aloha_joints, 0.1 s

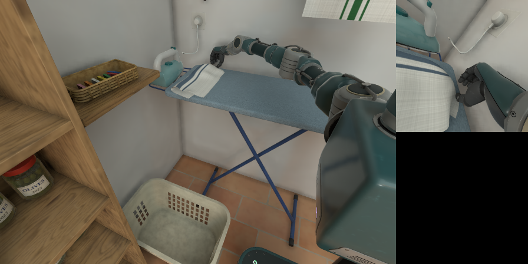R joints 80 68 -76 32 99 -31 -17, 609 -744 903, 33 -17 -93, 83 -43 37, 27, tips 12 25 124, 21 68 125, 4 67 125, -12 67 122, -27 70 109. Torso joints 579. Camera 221 311 1320, 33 -70 -63, -91 -42 0
[1.388, 1.185, -1.334, 0.563, 1.729, -0.543, -0.297, 0.28, 0.012, 0.025, 0.124, 0.021, 0.068, 0.125, 0.004, 0.067, 0.125, -0.012, 0.067, 0.122, -0.027, 0.070, 0.109, 0.579]

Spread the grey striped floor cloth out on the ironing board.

[1.406, 1.201, -1.338, 0.587, 1.707, -0.555, -0.276, 0.30, 0.012, 0.024, 0.124, 0.021, 0.068, 0.125, 0.004, 0.066, 0.125, -0.012, 0.068, 0.122, -0.028, 0.071, 0.109, 0.579]
